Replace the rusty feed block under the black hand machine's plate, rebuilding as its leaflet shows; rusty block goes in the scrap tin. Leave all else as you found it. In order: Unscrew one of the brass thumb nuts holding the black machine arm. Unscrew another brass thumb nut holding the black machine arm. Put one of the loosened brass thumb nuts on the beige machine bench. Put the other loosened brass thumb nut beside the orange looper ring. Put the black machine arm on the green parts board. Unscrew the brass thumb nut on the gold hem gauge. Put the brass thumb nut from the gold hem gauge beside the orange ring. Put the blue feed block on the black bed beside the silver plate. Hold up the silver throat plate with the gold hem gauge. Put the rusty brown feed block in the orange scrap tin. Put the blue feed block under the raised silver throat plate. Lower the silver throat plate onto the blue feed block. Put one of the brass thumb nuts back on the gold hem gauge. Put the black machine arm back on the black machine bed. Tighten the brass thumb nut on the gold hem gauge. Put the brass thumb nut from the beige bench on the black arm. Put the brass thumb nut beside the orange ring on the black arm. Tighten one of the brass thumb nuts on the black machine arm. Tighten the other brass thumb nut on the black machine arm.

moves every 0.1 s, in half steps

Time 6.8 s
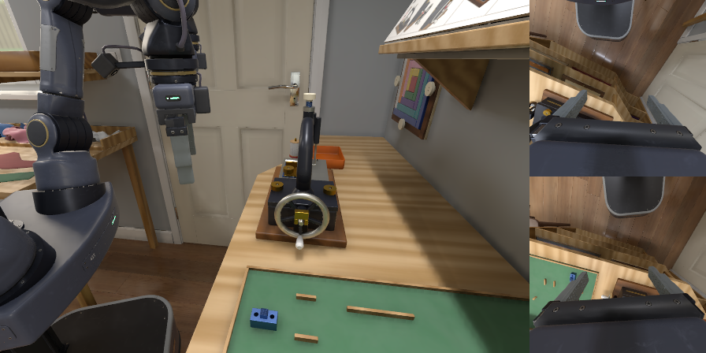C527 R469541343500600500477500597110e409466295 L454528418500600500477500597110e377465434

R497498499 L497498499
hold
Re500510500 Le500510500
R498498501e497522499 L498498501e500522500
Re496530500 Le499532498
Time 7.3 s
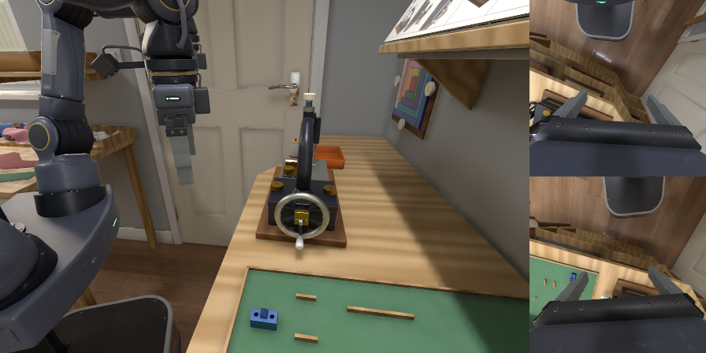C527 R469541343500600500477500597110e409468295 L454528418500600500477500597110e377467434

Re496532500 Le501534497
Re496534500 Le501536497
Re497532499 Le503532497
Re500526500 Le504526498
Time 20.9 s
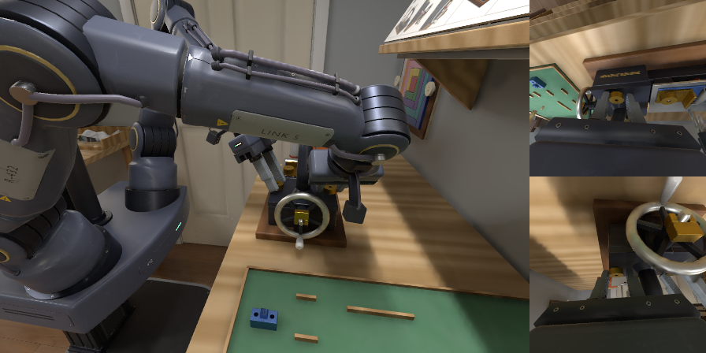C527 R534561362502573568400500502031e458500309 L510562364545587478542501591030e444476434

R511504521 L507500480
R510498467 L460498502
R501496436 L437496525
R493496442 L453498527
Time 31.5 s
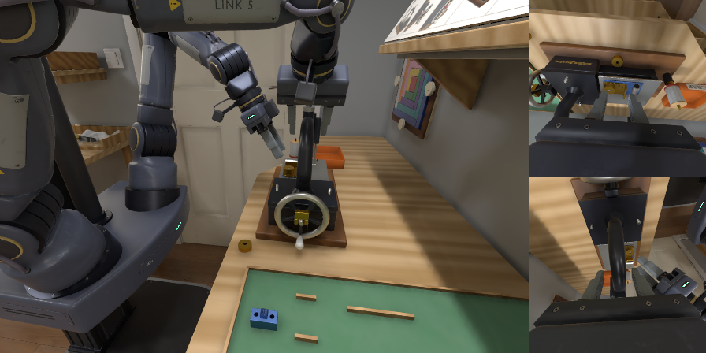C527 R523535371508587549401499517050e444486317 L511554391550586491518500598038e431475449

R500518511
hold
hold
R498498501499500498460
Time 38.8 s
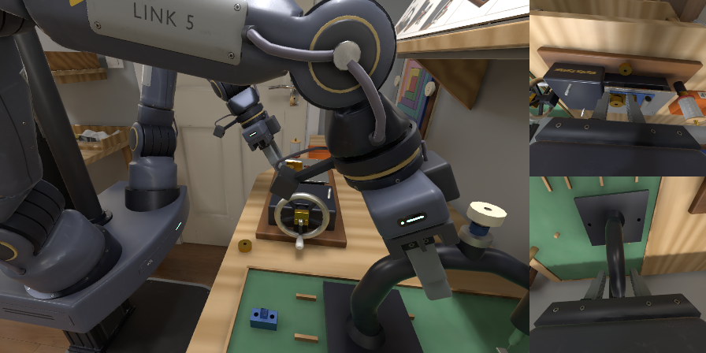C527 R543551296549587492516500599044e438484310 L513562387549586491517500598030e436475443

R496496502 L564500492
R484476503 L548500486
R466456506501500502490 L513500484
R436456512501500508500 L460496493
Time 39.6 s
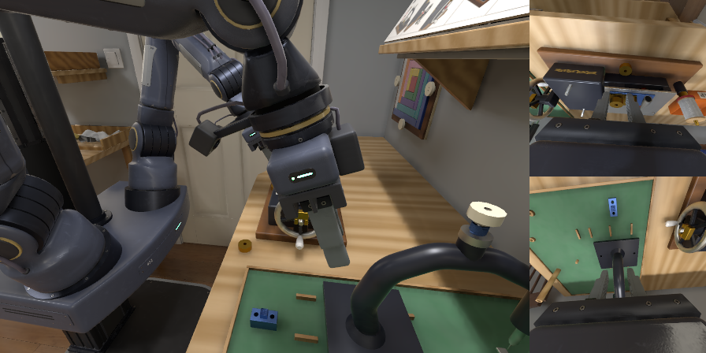C527 R517547301533594495515500599034e423478309 L513562387549587491517500599030e436475442

R403558517505500528500 L564498492
R421578514504500524500 L550500485
R438586513504500520500 L513500484
R455576511502500514500 L463498494
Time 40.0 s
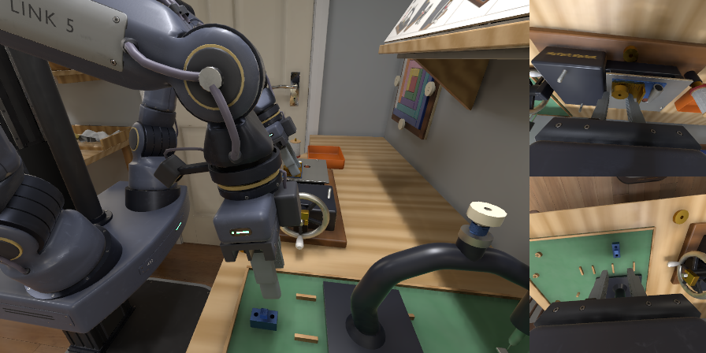C527 R502563303517598498515500599034e419477308 L520562384549587492517500599030e442476438

R467556505502500510500 L434498508
R482528503 L443498513
L482498514
R498500501 L534498507
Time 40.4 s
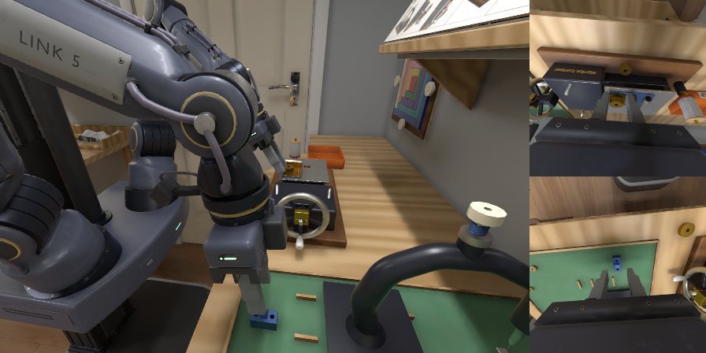C527 R499569304514599498516500599034e420477307 L513562387549586491517500598030e436475442

L562500493
L550500485
L511500485
L462496492
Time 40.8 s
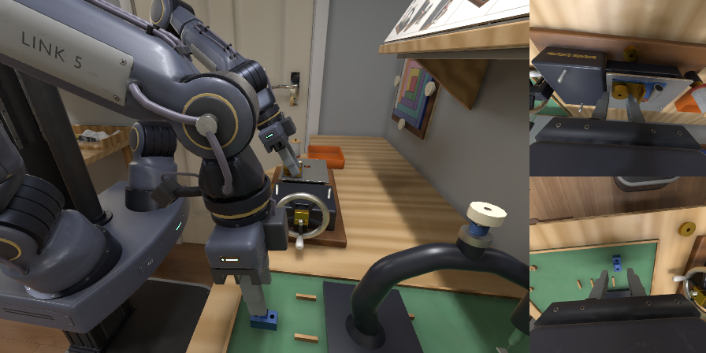C527 R499569304514599498515500599034e420477307 L520562384549587492517500599030e441476438

L434498508
L445496515
L483498516
L534500507
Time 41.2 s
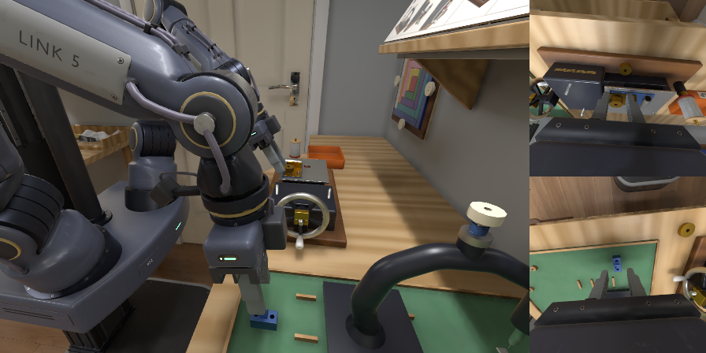C527 R499569304514599498516500599034e420477307 L513562387549586491517500599030e436475442

L562500493
L549500483
L515500483
L481496495
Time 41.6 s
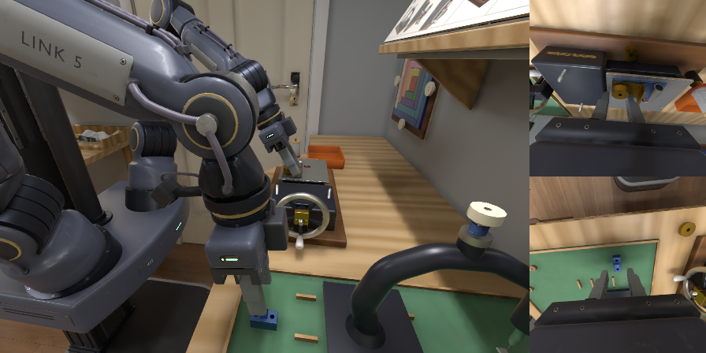C527 R499569304514599498515500599034e420477307 L521562384549587492517500599030e442476438

L465494510
L472494510
L489498505
hold
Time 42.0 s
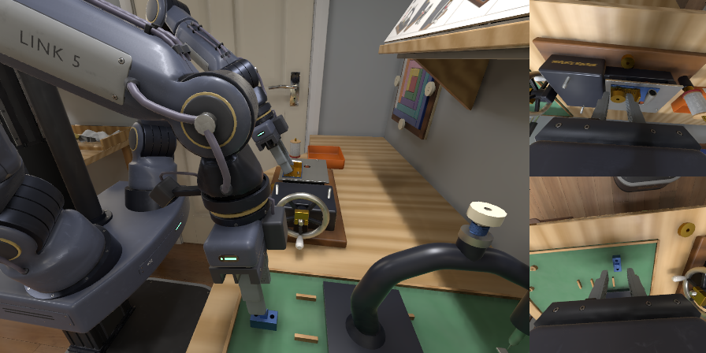C527 R499569304514599498515500599034e420477307 L517562385549587491517500599030e438475440

L498500501500500500470
hold
L498498501
hold
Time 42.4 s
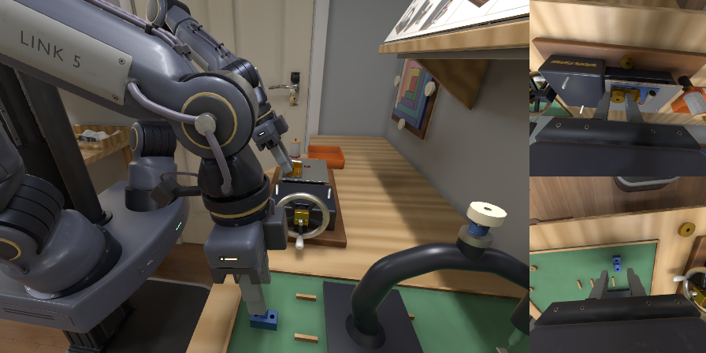C527 R499569304514599498515500599034e420477307 L516562386549587491517500599026e438475440

hold
hold
L498498501500498500500
L498492501500484500500
L498488501500472500500
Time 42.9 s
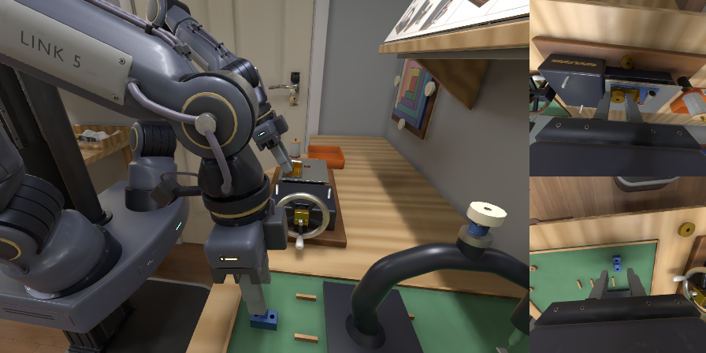C527 R499569304514599498515500599034e420477307 L516561386549587493513500599025e438475439

L498490501500478500500
L498496501
L498498501499498498500
hold
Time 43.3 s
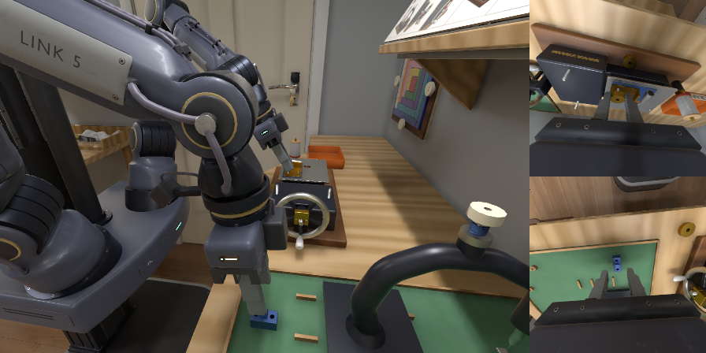C527 R499569304514599498515500599034e420477307 L516560386550587498503500600025e438475437

L498498501500500500500
hold
hold
R502520499498502501500 L495484504
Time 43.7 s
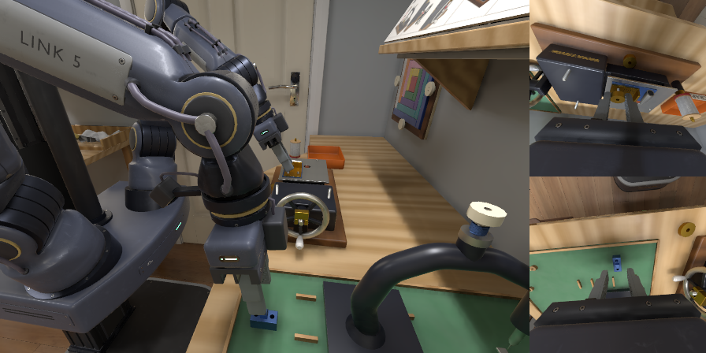C527 R499569304514599498515500599034e420477307 L516560386550587499503500600025e438475437

R503540497 L488472512
R503544497501502502500 L470474532
R499534498500502500500 L456486551
R498532501 L448496568500498500500
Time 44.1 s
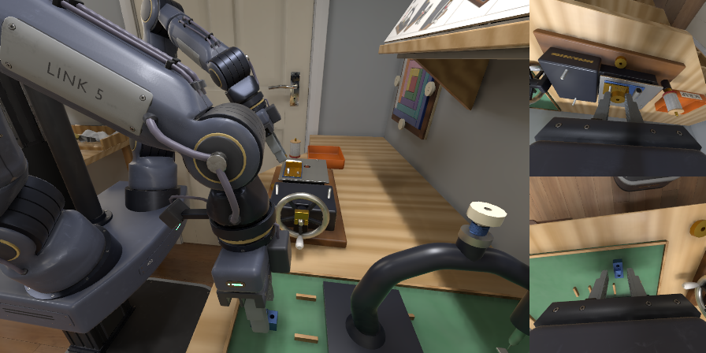C527 R500577303513599498517500599034e425479308 L511556391550587498503500600025e432474445

R498528501500500500466 L452508572
R500516500 L471530575500494500500
L493552570500490500500
R498500501 L513568551501490502500
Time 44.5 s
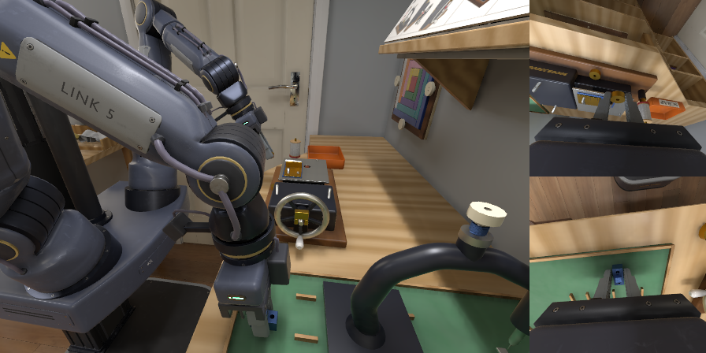C527 R500581303513599498517500599018e428480308 L505562406550586500499501600025e425475454

L527570528
L529558512
L521542504
L515528500
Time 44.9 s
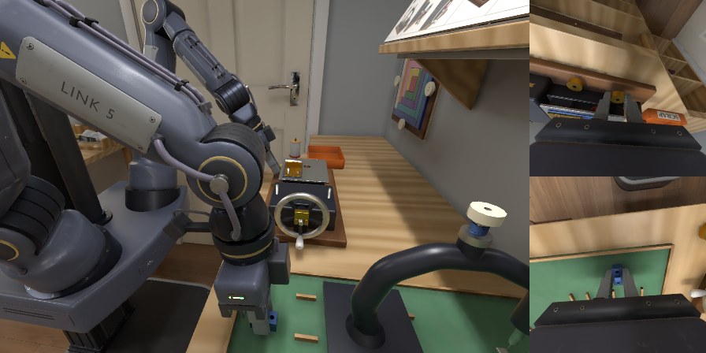C527 R500581303513599498517500599017e427479308 L511574410549587501497500600025e433475447

L511522500
L507512501
hold
hold
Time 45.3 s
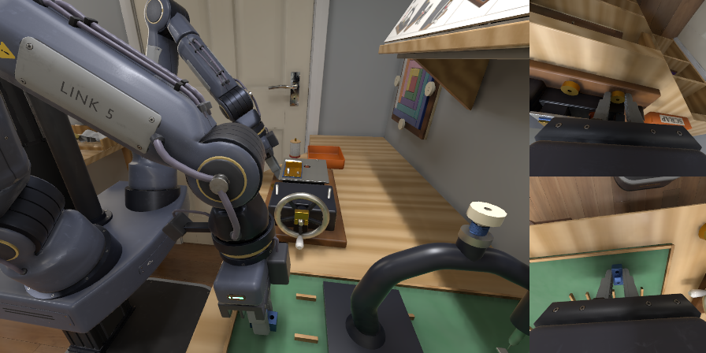C527 R500581303513599498517500599017e427479308 L512577410550587501497500600025e436475445

R498472501 L498500501500500500515
R500442504 L498500501500500500513
R506414515
R510404528
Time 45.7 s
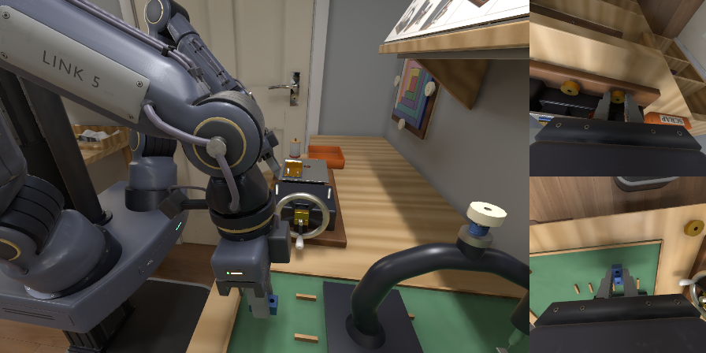C527 R501571304513599498517500599017e423478308 L512577410550587501497500600032e436475445

R515402541
R519408550
R528418562
R535432572 L497494499
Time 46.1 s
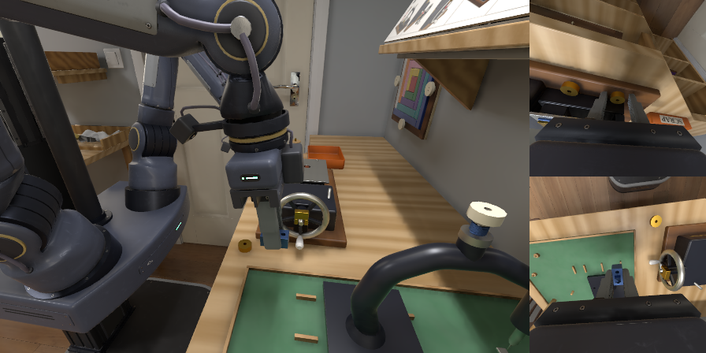C527 R505552314513599498517500599017e421477311 L512578410550587501497500600038e436475445

R544454583 L487476499
R549472590 L474454500
R552488591 L465434509
R552496591 L463422520
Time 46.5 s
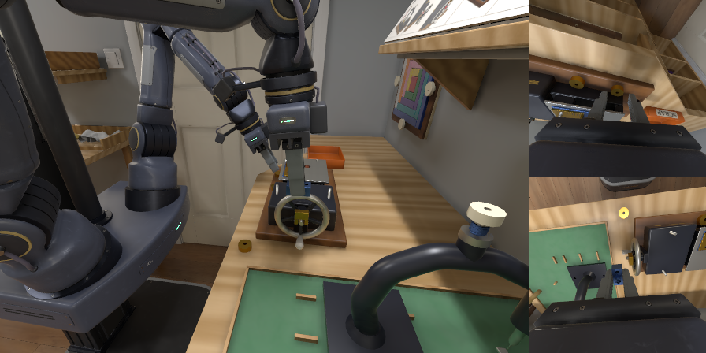C527 R515545333513599497517500599017e431479319 L508569411550587501497500600038e428475451

R554500592 L471418538
R552506593501502497500 L484422555502502504493
R546522589 L502438560501508513500
R539538586 L514450559502514521500
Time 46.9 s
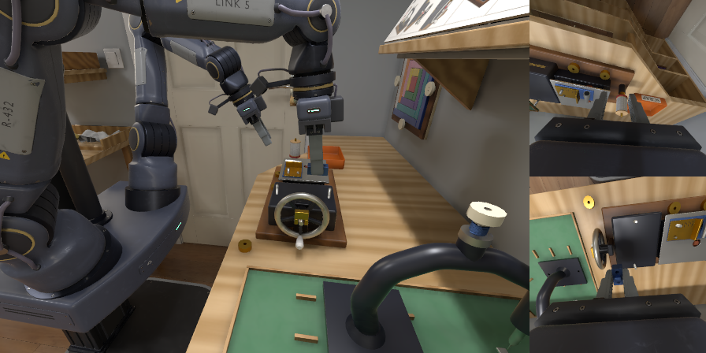C527 R526547352513599497518500598017e444484331 L504553421546589500499500600034e415478462

R528554577 L524464551502518525500
R519562566 L526474541503520527500
R512556549 L525480533504520524500
R504542531 L520484526502516521500
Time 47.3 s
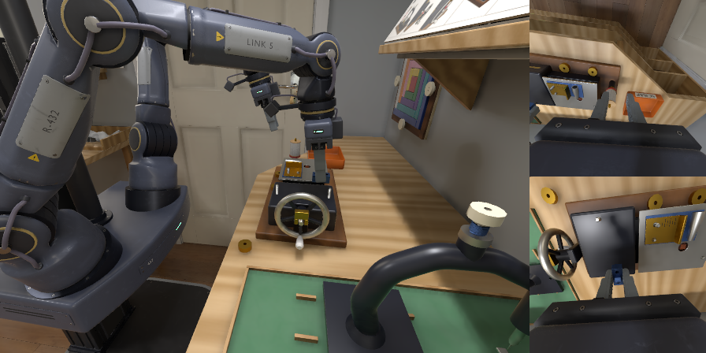C527 R531559366513599497518500598017e451490339 L510548430529596496513500599031e420476458

R500534515 L509490516500510511500
R500526504
R497516499 L497498499
hold
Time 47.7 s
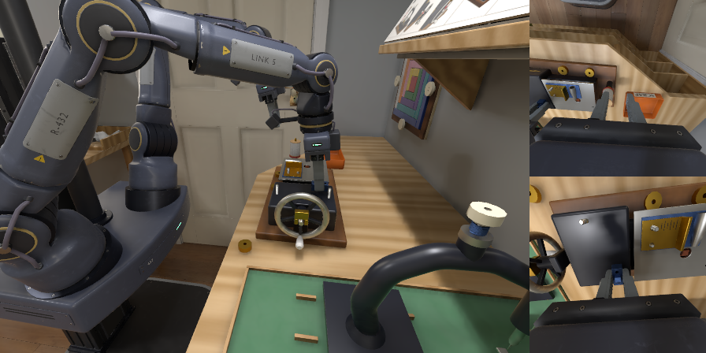C527 R531565369513599498518500598017e453491341 L511546433524597495517501598031e423476457

hold
hold
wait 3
L498498496501500502500
hold
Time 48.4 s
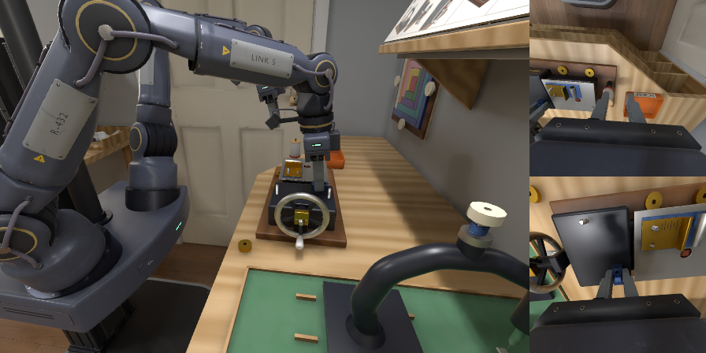C527 R531565369513599498518500598017e453491341 L511546432523597495517501598031e423476456

hold
hold
R497500499500500500515
R497500499500500500514
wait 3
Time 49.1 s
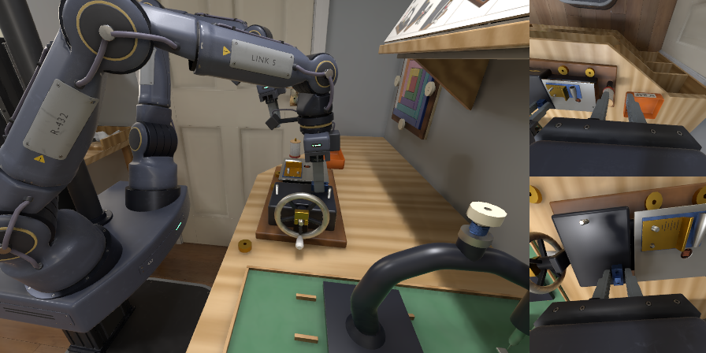C527 R531566369513599498518500598032e453491341 L511546432523597495517501598031e423476456

hold
R499492498
R497470499499498498500
R494450501497496497500
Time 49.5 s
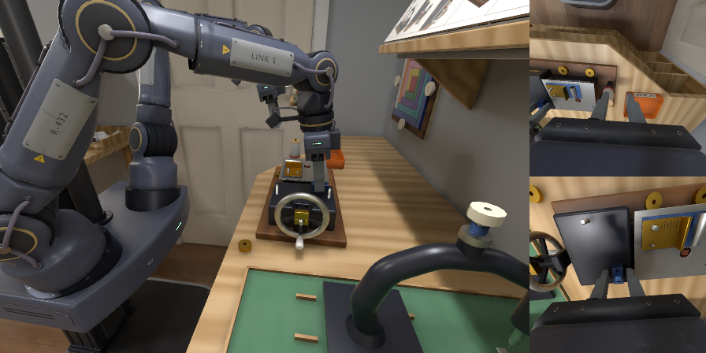C527 R531563368513599497518500598031e452491340 L512546432523597495517501598031e423476456

R483446505485490491500
R473454509474482485500
R463464516465474480500
R461474515462470477500e438468537
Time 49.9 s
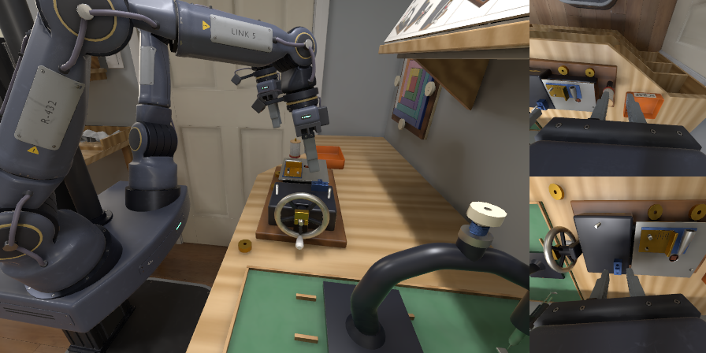C527 R527554370524596484507515599031e444485344 L511546432523597495517501598031e423476456

R458478518459468476500
R459480517459470476500
R463484520460470478500
R464486522460470478500
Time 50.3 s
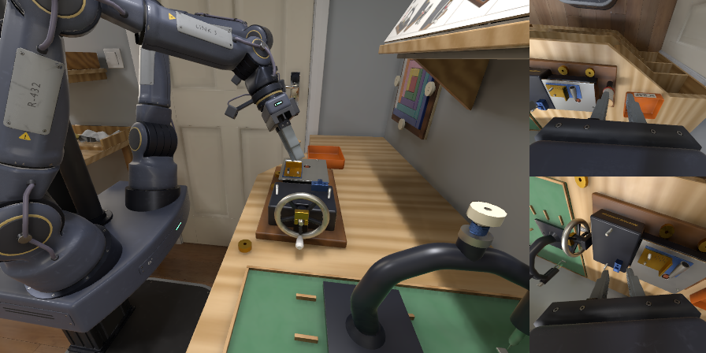C527 R519550375545582466490543590031e430480351 L511546432523597495517501598031e423476456

R466490523459470476500
R470494526459470476500
R474498526460470478500
R478502529462470477500
